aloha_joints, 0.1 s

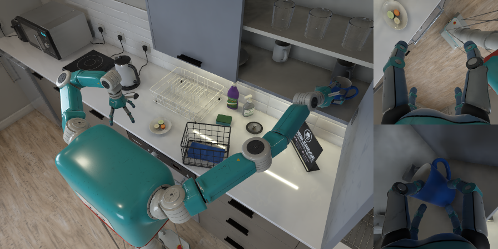R joints 94 49 -82 28 -107 31 28, 797 -499 538, 91 -27 -33, -31 9 -94, 62, tips 0 -38 123, 38 0 123, 0 37 123, -37 0 123. L joints 66 77 -31 140 -64 106 -9, 272 277 396, 0 0 -100, 0 -100 0, 126, tips 0 73 123, 73 0 123, 0 -73 123, -73 0 123. Torso joints 671. Camera -227 -596 1326, 50 46 -74, 62 -78 -6
[1.154, 1.350, -0.549, 2.436, -1.123, 1.845, -0.153, 1.00, 0.000, 0.073, 0.123, 0.073, 0.000, 0.123, 0.000, -0.073, 0.123, -0.073, 0.000, 0.123, 1.644, 0.859, -1.437, 0.486, -1.865, 0.545, 0.497, 0.49, 0.000, -0.038, 0.123, 0.038, 0.000, 0.123, 0.000, 0.037, 0.123, -0.037, 0.000, 0.123, 0.671]

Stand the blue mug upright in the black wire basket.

[1.154, 1.350, -0.549, 2.436, -1.123, 1.846, -0.153, 1.00, 0.000, 0.073, 0.123, 0.073, 0.000, 0.123, 0.000, -0.073, 0.123, -0.073, 0.000, 0.123, 1.659, 0.880, -1.427, 0.518, -1.824, 0.638, 0.455, 0.49, 0.000, -0.038, 0.123, 0.038, 0.000, 0.123, 0.000, 0.038, 0.123, -0.038, 0.000, 0.123, 0.671]
